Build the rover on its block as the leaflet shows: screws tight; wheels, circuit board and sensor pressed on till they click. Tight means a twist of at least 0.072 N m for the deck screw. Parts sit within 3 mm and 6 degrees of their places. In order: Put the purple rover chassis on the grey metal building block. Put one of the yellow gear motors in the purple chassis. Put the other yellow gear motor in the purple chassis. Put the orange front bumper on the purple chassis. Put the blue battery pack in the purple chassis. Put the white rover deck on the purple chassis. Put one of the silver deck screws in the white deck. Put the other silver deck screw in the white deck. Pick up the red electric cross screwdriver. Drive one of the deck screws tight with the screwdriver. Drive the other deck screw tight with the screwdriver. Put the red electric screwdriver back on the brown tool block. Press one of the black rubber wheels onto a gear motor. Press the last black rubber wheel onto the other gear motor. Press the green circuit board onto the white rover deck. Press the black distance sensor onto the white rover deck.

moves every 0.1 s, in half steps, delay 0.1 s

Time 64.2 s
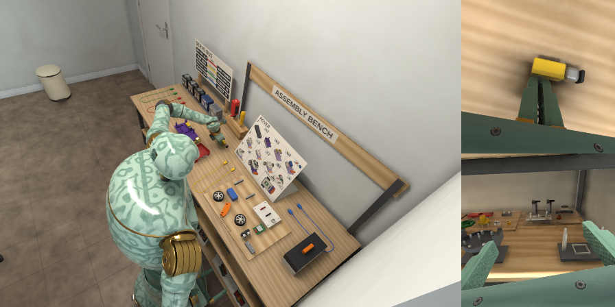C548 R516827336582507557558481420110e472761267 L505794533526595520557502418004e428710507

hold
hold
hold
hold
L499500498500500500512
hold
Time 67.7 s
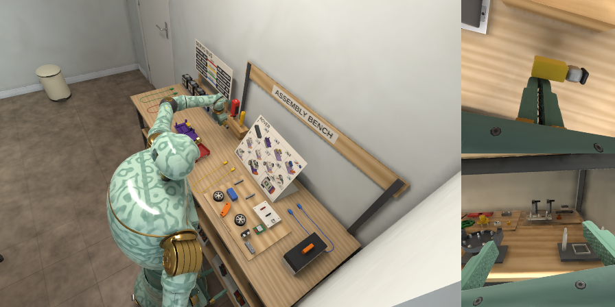C548 R516826336582507557557481420110e472761267 L501767557512596524557513418004e430705508

L417486580510498503500
L409496570500500506500
L404504557490500508500
L398508547482500509500
L394516527476500510500
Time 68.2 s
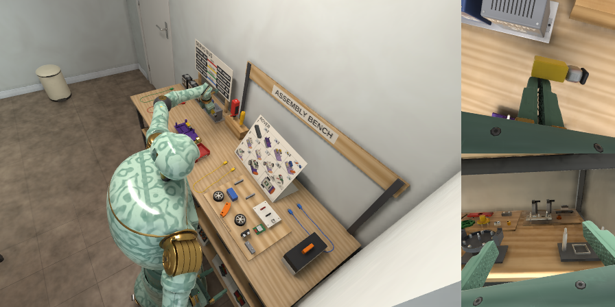C548 R516826336582507557557481420110e472761267 L478765576509597525556516419004e427705508

L396526502471500509500
L407538483474500506500
L423544472480500504500
L450544477487500501500
L476536488494500500500
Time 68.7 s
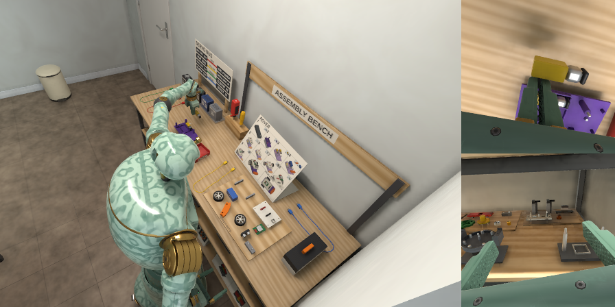C548 R516826336582507557558481420110e472761267 L453775575503600503556501417004e424706507

L494522496
hold
hold
hold
hold
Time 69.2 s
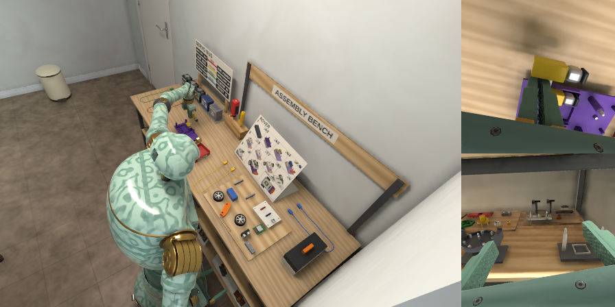C548 R516826336582507557557481420110e472761267 L452779574503600502556500417004e425707507

hold
hold
L502498499
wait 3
L480498482
L460500464
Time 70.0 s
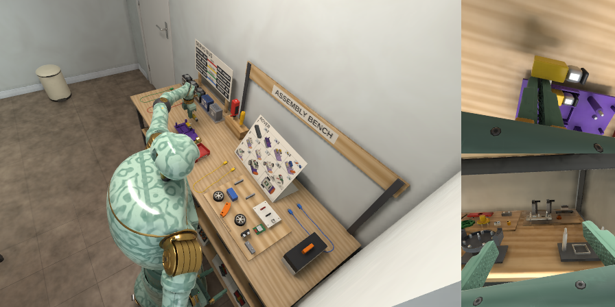C548 R516827336582507557558481420110e472761267 L451779573503600502556500417004e422706507

L444500451
L441500444500502500500
L440500440e421466469
L440502440
L445508447
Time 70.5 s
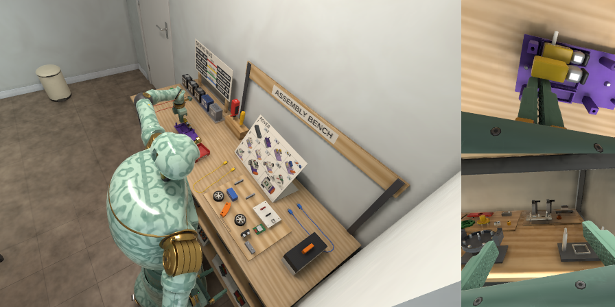C548 R516826336582507557557481420110e472761267 L436779559503600503555501417004e401696499

L452512454
L472518472
L487520490
L497514499
hold
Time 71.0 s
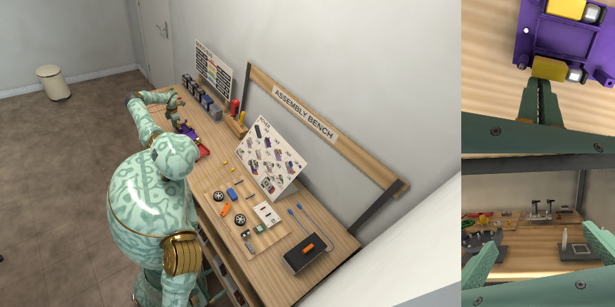C548 R516826336582507557557481420110e472761267 L429784553503600502555500416004e396694496

hold
hold
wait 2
L501502497
L503506497501498502500
L503510497
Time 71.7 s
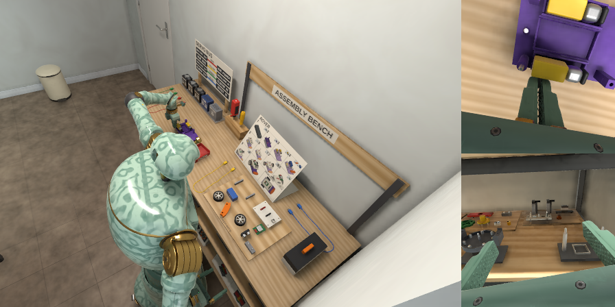C548 R516826336582507557557481420110e472761267 L429784552503600502555500417004e396694496

L501512497
L500510500
L500510500
L500510500
L500510500
